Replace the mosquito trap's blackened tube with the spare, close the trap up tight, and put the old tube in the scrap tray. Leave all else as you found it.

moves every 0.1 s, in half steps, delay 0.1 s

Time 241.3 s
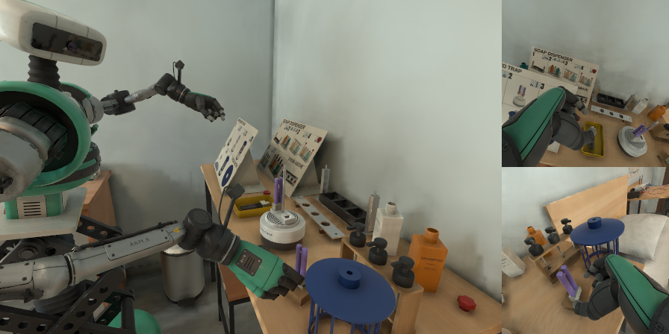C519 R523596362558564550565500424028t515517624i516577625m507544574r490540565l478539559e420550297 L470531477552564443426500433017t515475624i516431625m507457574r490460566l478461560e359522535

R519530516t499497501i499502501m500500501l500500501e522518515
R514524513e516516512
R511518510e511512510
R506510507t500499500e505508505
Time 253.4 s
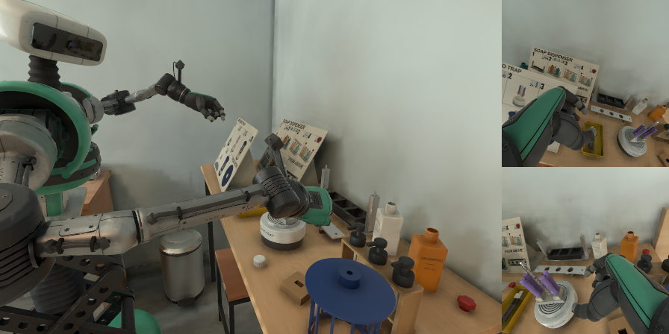C519 R531570384488565575599498517036t515511624i515582626m506544574r490540566l478539559e439539303 L471532477552564443426500433017t515475624i516431625m507457574r490460566l478461560e359522535

R501494423499522502500e453546487
R504490412499526502500e450550490
R506490395498532501500e446544489
R505490383500538500500e444540492
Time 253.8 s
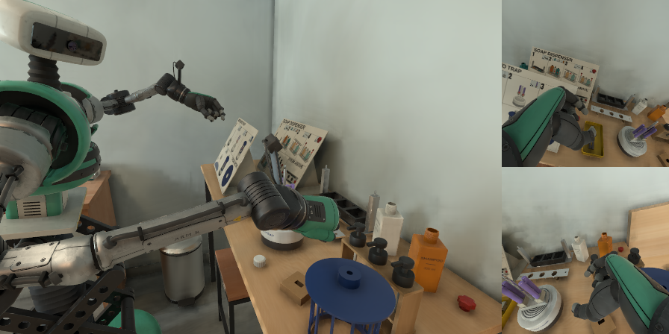C519 R532568368501565576600499500037t515511624i515582626m506544574r490540566l479539560e430546300 L470532477552564443426500433017t515475624i516431625m507457574r490460566l478461560e359522535

R504488379501538502500e447532493
R504488381499538502500
R506490383499538502500
R509496392498536501500
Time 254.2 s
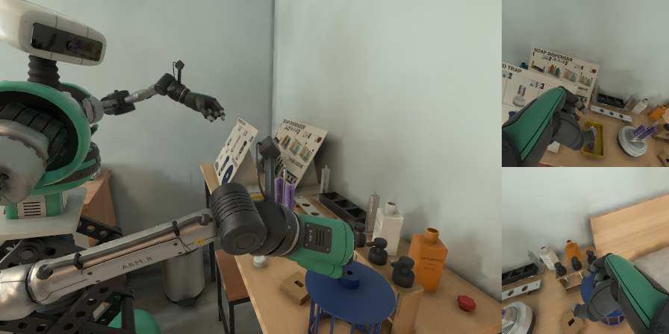C519 R534565344521565573596499473037t515511624i515582626m506544574r490540566l479539560e419553298 L470532477552564443426500433017t515475624i516431625m507457574r490460566l478461560e359522535

R512506404498534501500
R513516439501526502500
R514522482501514502500
R510520506
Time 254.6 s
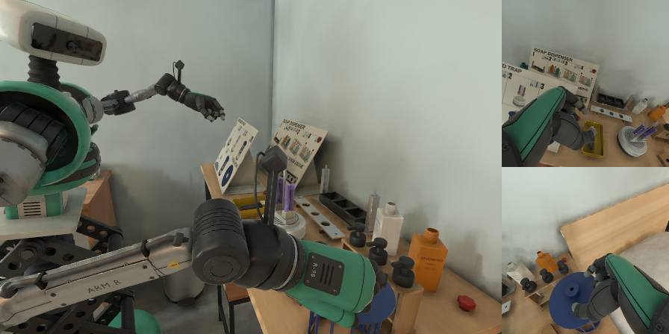C519 R537566327535565567589500454037t515511624i515582626m506544574r490540566l479539560e415555298 L470531477552564443426500433017t515475624i516431625m507457574r490460566l478461560e359522535

hold
R501502502e499492496
Re499492496
hold
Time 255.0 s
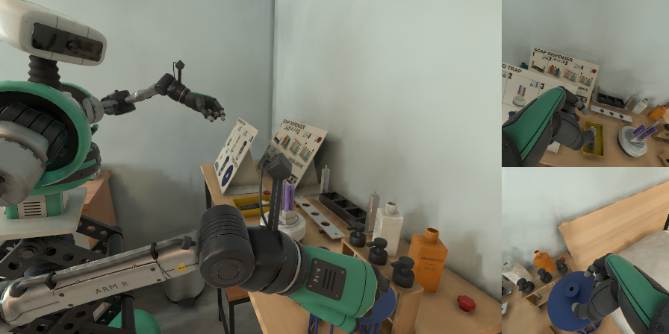C519 R538568328535566567588500453037t515511624i515582626m506544574r490540566l479539560e416554298 L470531477552564443426500433017t515475624i516431625m507457574r490460566l478461560e359522535

Rt500501500
R503502505t500502500i500499500
R507506513t501508500i501493500m500500499r500500499l500500499
R512514522t500503500i500497500m501500500r500501500l500499500
R516522529t500504500i500496500m501500500l501500500
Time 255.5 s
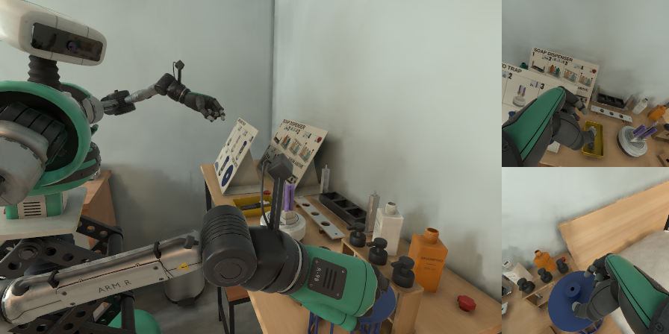C519 R539569330535566567588500453030t515515624i516578626m506544574r490540566l479539559e417554298 L470531477552564443426500433017t515475624i516431625m507457574r490460566l478461560e359522535

R515524527t500511499i500489499m500500498r500500498l500500499
R511520520t500501500i499500500m499500500r500500501l500501500
R505512511t500497500i500503500r500500501
Rl500500501
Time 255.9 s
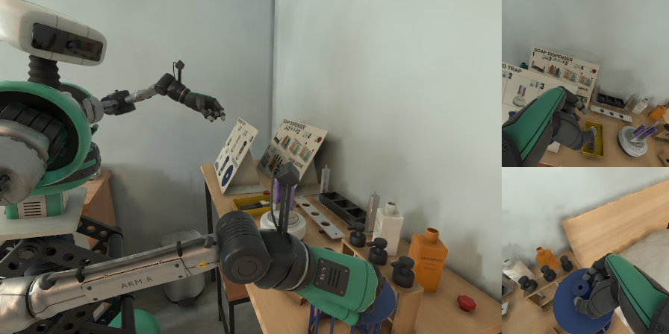C519 R542574335535566567589500454023t515521624i515574625m506544573r490540565l479539559e420553298 L471532477552564443426500433017t515475624i516431625m507457574r490460566l478461560e359522535

Ri500502500
Rt500501500i500499500
Rt500507500i500493500
Rt500512500i500488500
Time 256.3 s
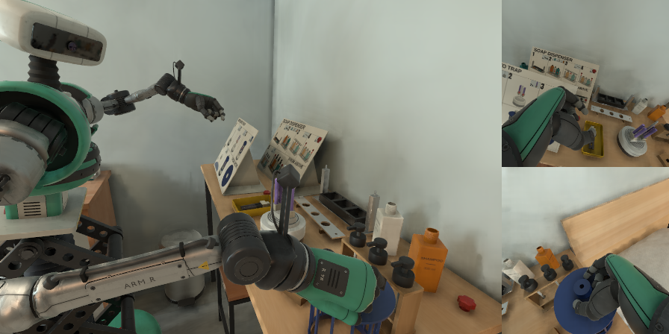C519 R542574335535566567588500453028t515517624i515577626m506544574r490540566l478539560e419553298 L470531477552564443426500433017t515475624i516431625m507457574r490460566l478461560e359522535

Rt500511500i500488500
Rt500501500i500497499
Rt501506499i501494498m500500498r500500498l501500498
Rt501512497i501488496m501500497r500500497
Rt501513497l501500497
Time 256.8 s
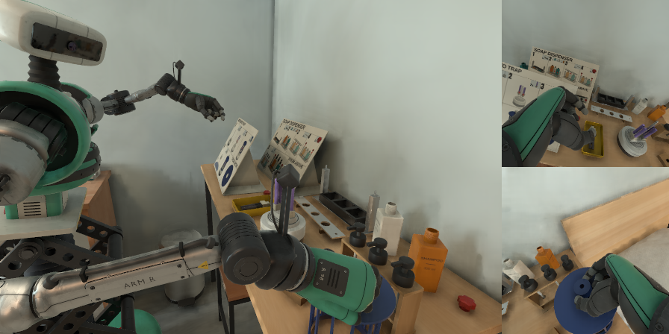C519 R542574335535566567588500453016t515524624i516568625m506544573r490540565l479539559e419553299 L470532477552564443426500433017t515475624i516431625m507457574r490460566l478461560e359522535

Rt501515496i502486496m500500497r500500497
Rt501509498i501491498m500500497r500500497l501500497
Rm500500497r500500497
Rm500500497r500500497l500500498
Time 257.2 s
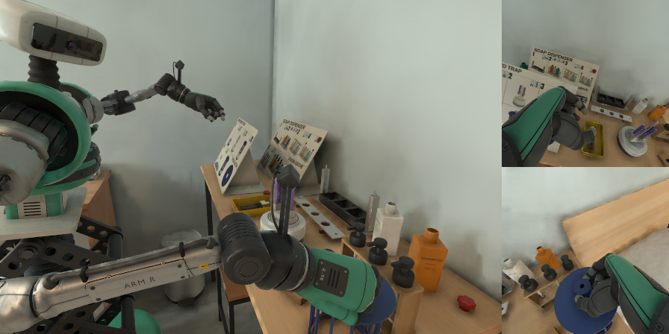C519 R542574335535566567589500453015t515525624i516567625m506544569r490540562l479539555e419553299 L470532477552564443426500433017t515475624i516431625m507457574r490460566l478461560e359522535

Rm500500497r500500497l500500498
Rm500500497l500500498
hold
Rm500501497r500501498l500501499
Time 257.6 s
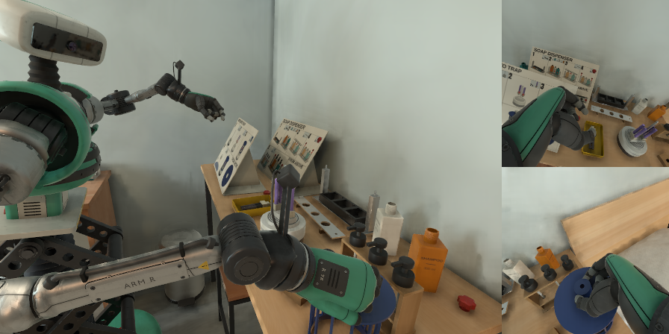C519 R542574335535566567589500453015t515525624i515567625m507544565r490540558l479539553e419553299 L470532477552564443426500433017t515475624i516431625m507457574r490460566l478461560e359522535

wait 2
R502502499r499501499l500501499
hold
Rt500510498r499501499l500501499
Rt500513497i501489497r500502499
Rt501514497i502488497
R499498498t501517496i502484496
R500488500t501519495i502482495
R499472504t501516496i502484496
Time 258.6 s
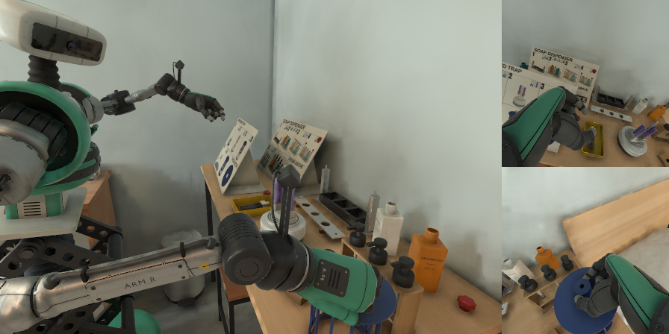C519 R542574335535566567588500453015t515525624i516567625m507545563r490543556l478542551e420553299 L470532477552564443426500433017t515475624i516431625m507457574r490460566l478461560e359522535

R498448515t501510498i502491498
R493432529499498498500t501512497i502489497
R489424546499496498500t501510498i501491498
R489426559500494500500t501512497i501488497
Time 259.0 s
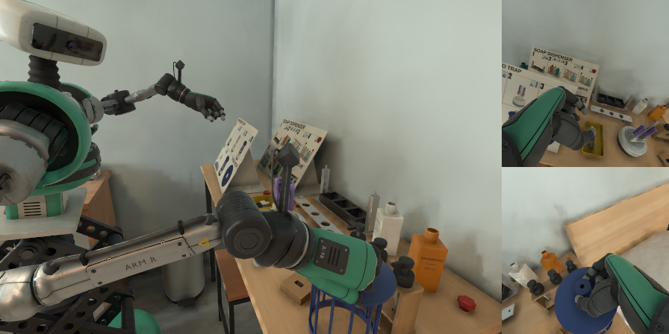C519 R541564339535566567589500454016t514525624i515567625m507545563r490543556l478542551e421551298 L471531477552564443426500433017t515475624i516431625m507457574r490460566l478461560e359522535

R488428563500494500500t502514496i502486496e522470496
R486430566500494500500t502517495i502484495
R484432566500494500500t502519495i503482495
R484430566500494500500t502521494i503480494
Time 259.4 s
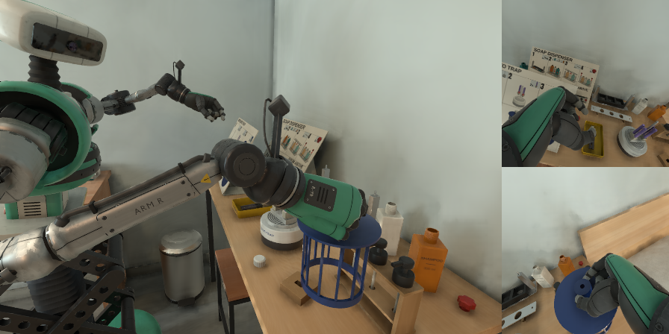C519 R539551350533566568590500457015t514526624i515567625m507545563r490543556l478542551e424547298 L471532477552564443426500433017t515475624i516431625m507457574r490460566l478461560e359522535

R486430566500494500500
R486430566502492499500t502520494
R486430566502492499500
R484430566500494500500
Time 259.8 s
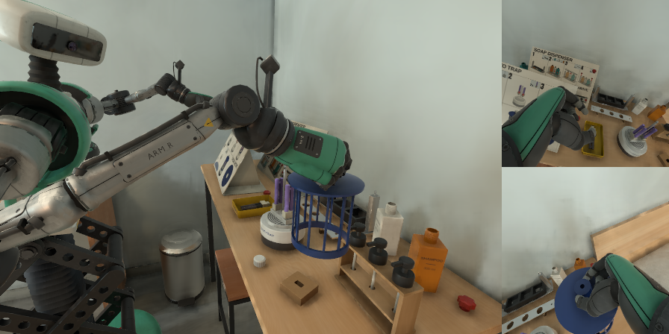C519 R535537364530566569592500461015t514526624i515567625m507545563r490543556l478542551e431539298 L471532477552564443426500433017t515475624i516431625m507457574r490460566l478461560e359522535

R484430566500494500500
R485430568500494500500
R486432566500494500500
R484430566502494499500
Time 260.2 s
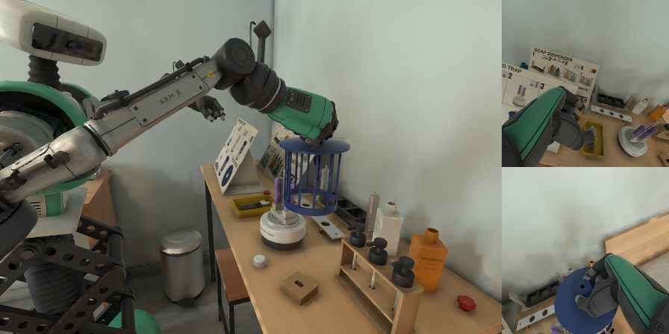C519 R532523377527566570594500465015t514526624i515567625m507545563r490543556l478542551e437528300 L471532477552564443426500433017t515475624i516431625m507457574r490460566l478461560e359522535

R484430566502494499500
R484430566500494500500
R485434568500494500500
R484444572502492499500e521438534
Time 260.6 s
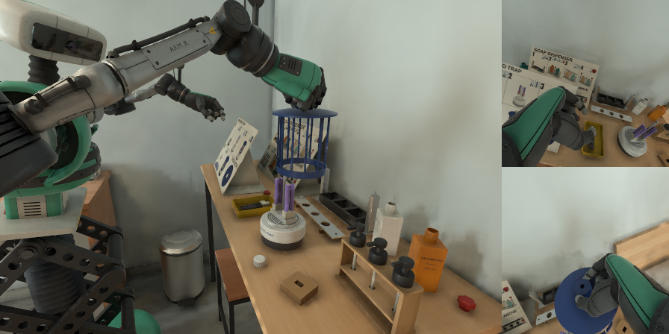C519 R529510391524566571595500469015t514526624i515567625m507545563r490543556l478542551e443513305 L471532477552564443426500433017t515475624i516431625m507457574r490460566l478461560e359522535

R481472579502492499500e521452534
R481504579500492500500e520466530
R484536566499492498500
R490552548499492498500
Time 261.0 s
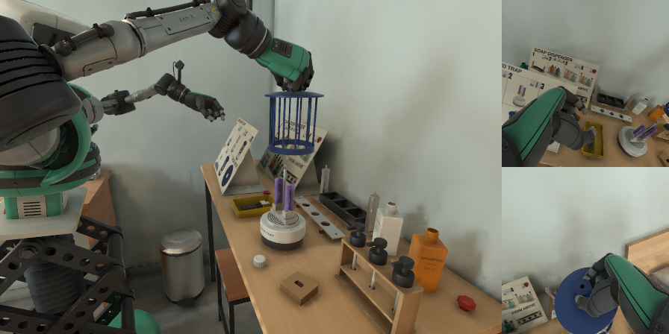C519 R525504407520566573596500474015t514526624i515567625m507545563r490543556l478542551e447502311 L470532477552564443426500433017t515475624i516431625m507457574r490460566l478461560e359522535

R493550529
R495532514
R497514505502498499500
R498504501
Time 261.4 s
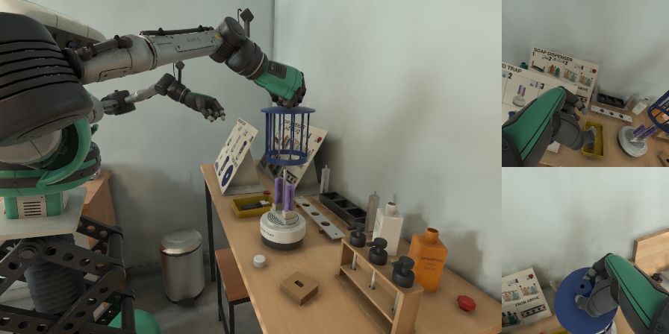C519 R524514414517566573597500477015t514526624i515567625m507545563r490543556l478542551e449503313 L471532477552564443426500433017t515475624i516431625m507457574r490460566l478461560e359522535

hold
hold
R499508502
R499520502
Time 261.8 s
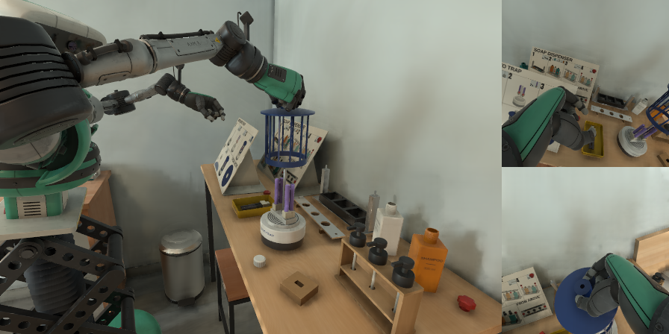C519 R523514414517566574598500478015t514526624i515567625m507545563r490543556l478542551e448503313 L471532477552564443426500433017t515475624i516431625m507457574r490460566l478461560e359522535

R499538502499502502500
R500554500
R500562500
R499564498
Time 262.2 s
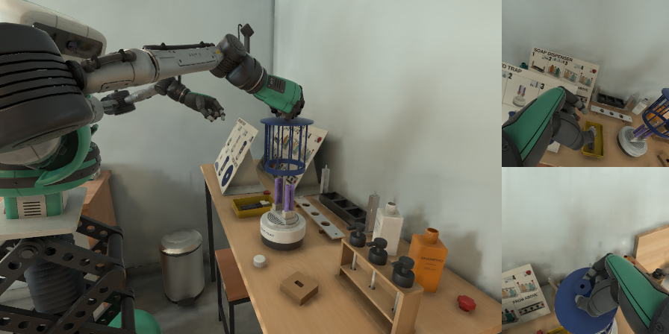C519 R523521415517566573597501477015t514526624i515567625m507545563r490543556l478542551e449504312 L470532477552564443426500433017t515475624i516431625m507457574r490460566l478461560e359522535

R499566498
R498564499
R498564501
R500560500
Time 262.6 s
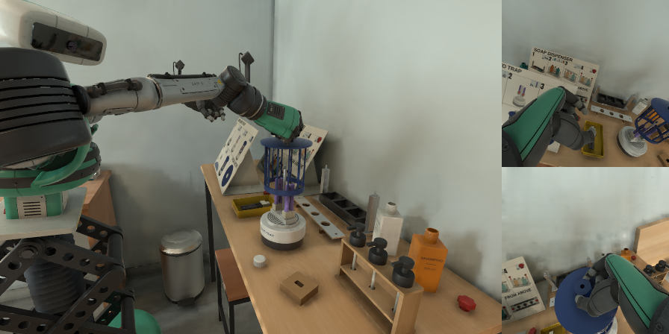C519 R523536415517566573597501477015t514526624i515567625m507545563r490543556l478542551e449509311 L471532477552564443426500433017t515475624i516431625m507457574r490460566l478461560e359522535

R500546500
R499530498
R498514499
hold
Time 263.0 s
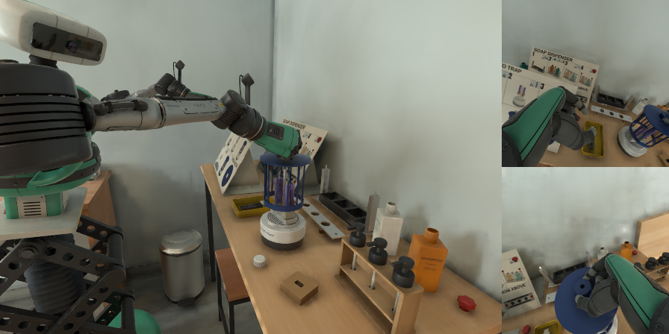C519 R523545415516566573597501477015t514526624i515567625m507545563r490543556l478542551e449511311 L471532477552564443426500433017t515475624i516431625m507457574r490460566l478461560e359522535

hold
hold
R500500500
R500504500499500498500
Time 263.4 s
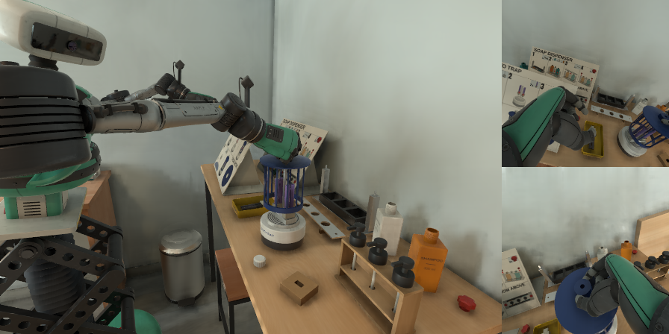C519 R523546415516566573597501477015t514526624i515567625m507545563r490543556l478542551e449511311 L471532477552564443426500433017t515475624i516431625m507457574r490460566l478461560e359522535

R500508500
R499510498
R499512498
R498512501
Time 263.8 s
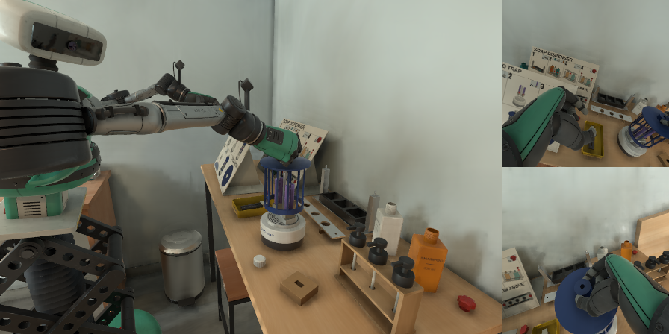C519 R523547415517566573597500477015t514526624i515567625m507545563r490543556l478542551e450511311 L471532477552564443426500433017t515475624i516431625m507457574r490460566l478461560e359522535

R498510501
R498508501
R499508498
R499510498
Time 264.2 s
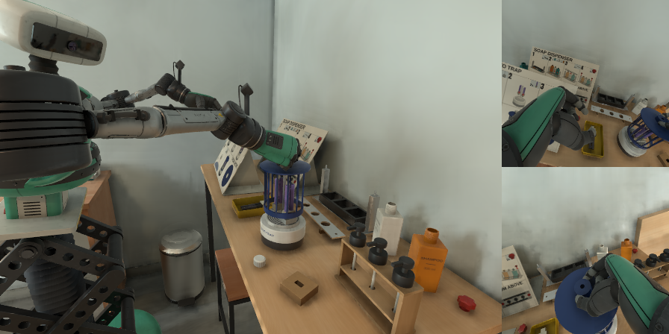C519 R523550415517566573597500477015t514526624i515567625m507545563r490543556l478542551e450512311 L471532477552564443426500433017t515475624i516431625m507457574r490460566l478461560e359522535

R500510500
R500510500
R500510500
R499510498
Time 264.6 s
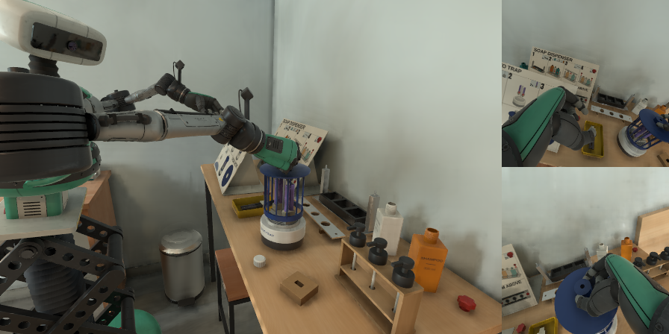C519 R523552415517566573597500477015t514526624i515567625m507545563r490543556l478542551e450512311 L471532477552564443426500433017t515475624i516431625m507457574r490460566l478461560e359522535

R498510499e502510501
R498510501
R500510500
R499508498
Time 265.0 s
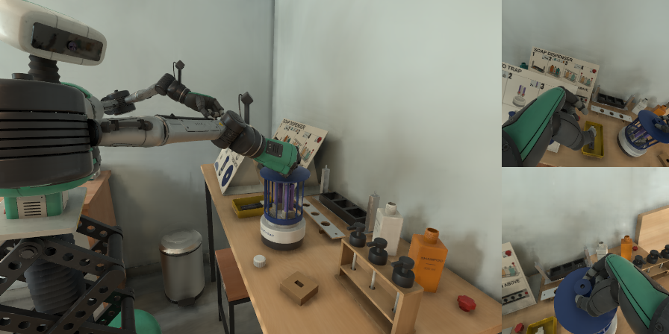C519 R523555415517566573597500477015t514526624i515567625m507545563r490543556l478542551e450514311 L471532477552564443426500433017t515475624i516431625m507457574r490460566l478461560e359522535

R498510499
R498510499
R500510500
R499510498
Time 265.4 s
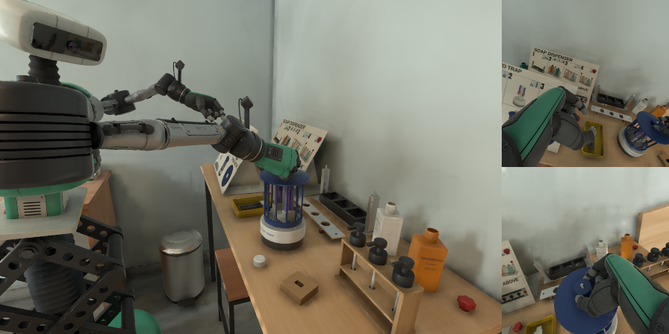C519 R523557415517566573597500478015t514526624i515567625m507545563r490543556l478542551e451514311 L471532477552564443426500433017t515475624i516431625m507457574r490460566l478461560e359522535

R498508499
hold
hold
R500502500
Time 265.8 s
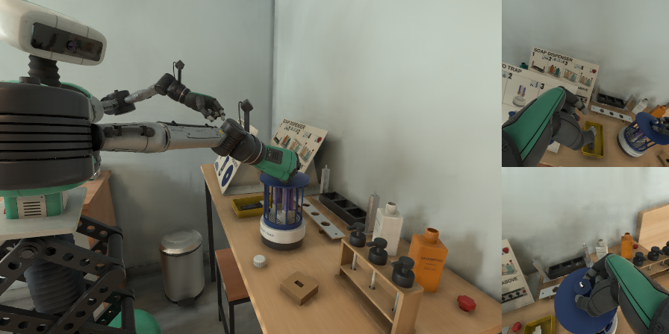C519 R523558415517566573597500478015t515526624i515567625m507545563r490543556l478542551e451514311 L470532477552564443426500433017t515475624i516431625m507457574r490460566l478461560e359522535

hold
R500498500
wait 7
R500502500t501514496i502486496
Rt500504499i500496499
Rt500499500i500501500
R499502498t500499500i500501500
R497496488t500498500i500502500
R494486477t499500500i500501500
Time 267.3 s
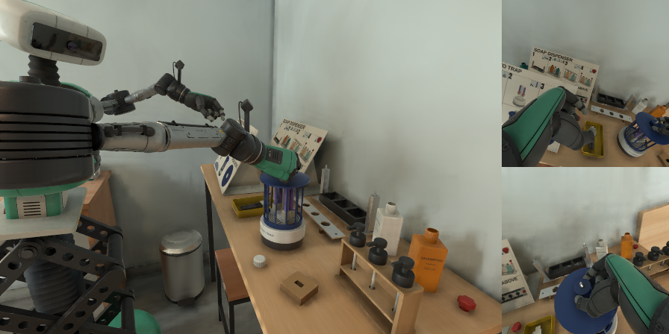C519 R523558415517566573597500478018t515524624i515569625m507545563r490543556l478542551e450515310 L470532477552564443426500433017t515475624i516431625m507457574r490460566l478461560e359522535

R487466464498494499500t500497500i500503500
R481448458494484493500t500491500i500509500m500499505r500498504l500499504
R472432464491468488500t500489500i500511500m500498507r500499504l500499503
R466424472486456485500t500491500m500499509r500498507l501498506
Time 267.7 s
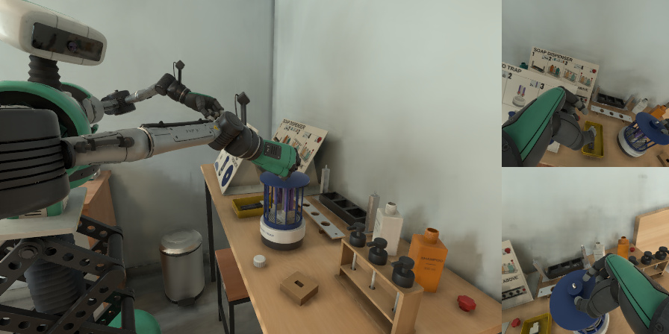C519 R521552408515567573598498482023t515521624i515573625m507544564r490543557l478541552e444520305 L471532477552564443426500433017t515475624i516431625m507457574r490460566l478461560e359522535

R462424475483450482500r500499504l500500503
R462432473482448480500m500501504r500500503l500500503
R459448461482446480500r500500502l500500502
R456466451481446482500r500500502
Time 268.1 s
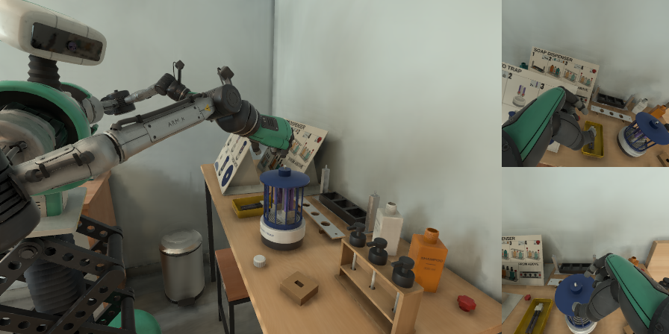C519 R512537401499575566597484520035t514512624i515581625m507544573r490541563l478540557e436530300 L470532477552564443426500433017t515475624i516431625m507457574r490460566l478461560e359522535

R458486443483446482500r500500502
R463506444483446482500r500500502l501500501
R472530456483448482500r500499501
R484548471482448480500e498500499
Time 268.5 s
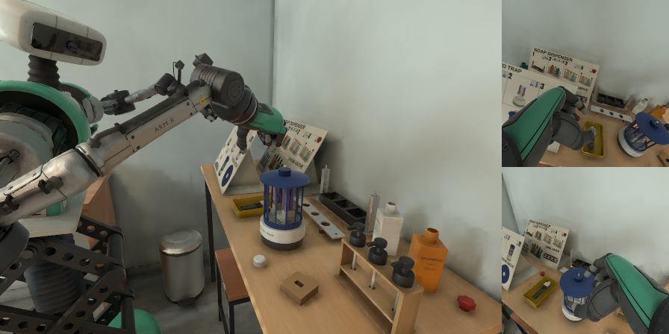C519 R503535390488583554580476555036t515512624i515581625m507544574r490541566l479540559e433537299 L470531477552564443426500433017t515475624i516431625m507457574r490460566l478461560e359522535

R496568486480448480500l500499501
R505580497480448480500
R511586501483448482500
R511588503482448480500
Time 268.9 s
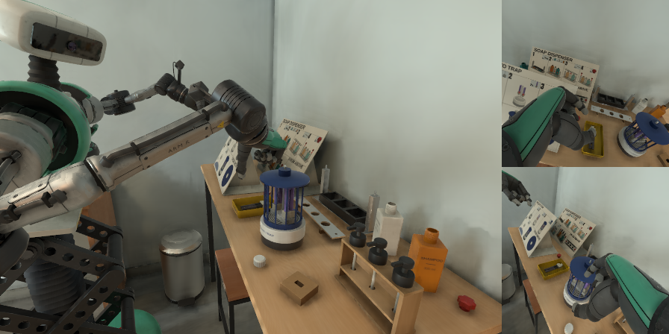C519 R503550387483591537551476583036t515512624i515581625m507544574r490540566l479539560e436532300 L470531477552564443426500433017t515475624i516431625m507457574r490460566l478461560e359522535

R509588504482448480500
R507588504482450480500
R507588504482450480500
R507588504482448478500
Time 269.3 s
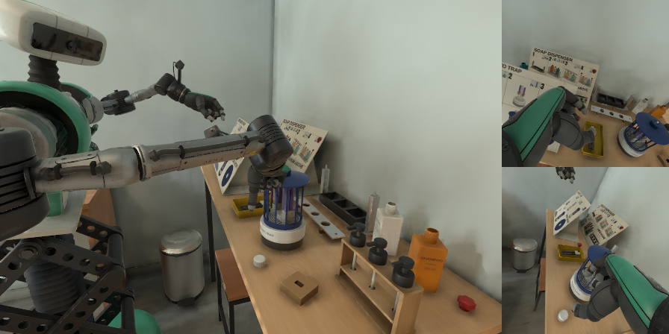C519 R504566387485596521519482596036t515512624i515581625m507544574r490540566l479539560e443521304 L471531477552564443426500433017t515475624i516431625m507457574r490460566l478461560e359522535

R507588504482448480500
R507588504484450479500
R507590502487458483500
R504586501490470486500
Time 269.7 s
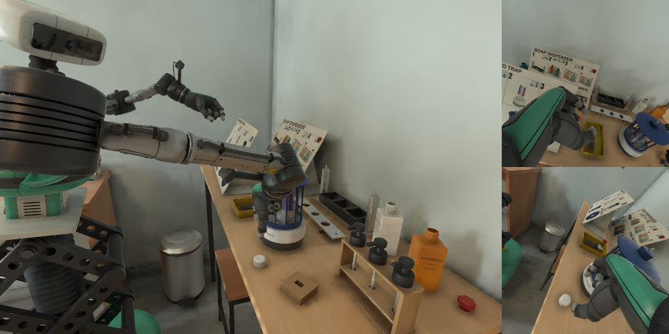C519 R506585387493600505482494598036t515512624i515581625m507544574r490540566l479539560e454512315 L471532477552564443426500433017t515475624i516431625m507457574r490460566l478461560e359522535

R502566499494482491500
R500540500
R500518500
hold
